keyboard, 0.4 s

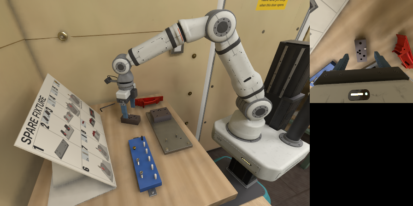R -131 404 588, 1 100 0, 25 0 97, 79. Camera 473, -1 53 85, 100 2 0

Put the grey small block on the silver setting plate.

> f5
